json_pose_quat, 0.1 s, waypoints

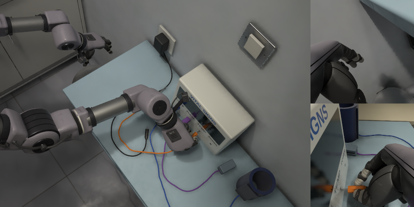R 632 -520 878, 53 -5 -85, -27 -96 -11, 0, tips 15 36 124, 21 56 126, 5 45 63, -12 43 56, -28 40 51. L 594 -12 734, 0 0 -100, -100 0 0, 96, tips 15 12 123, 26 -105 124, 5 -106 125, -16 -106 122, -40 -102 103. Camera 270 -651 1855, 31 27 -91, 79 -61 9
{"right": {"position": [0.632, -0.520, 0.878], "rotation": [0.016, -0.950, 0.149, -0.276], "gripper": 0.000, "thumb": [0.015, 0.036, 0.124], "index": [0.021, 0.056, 0.126], "middle": [0.005, 0.045, 0.063], "ring": [-0.012, 0.043, 0.056], "little": [-0.028, 0.040, 0.051]}, "left": {"position": [0.594, -0.012, 0.734], "rotation": [0.000, 0.707, -0.707, 0.000], "gripper": 0.096, "thumb": [0.015, 0.012, 0.123], "index": [0.026, -0.105, 0.124], "middle": [0.005, -0.106, 0.125], "ring": [-0.016, -0.106, 0.122], "little": [-0.040, -0.102, 0.103]}}

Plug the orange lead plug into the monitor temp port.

{"right": {"position": [0.632, -0.520, 0.879], "rotation": [0.007, -0.943, 0.177, -0.281], "thumb": [0.018, 0.047, 0.120], "index": [0.020, 0.044, 0.121], "middle": [0.005, 0.044, 0.063], "little": [-0.027, 0.040, 0.051]}, "left": {"position": [0.595, -0.012, 0.734]}}
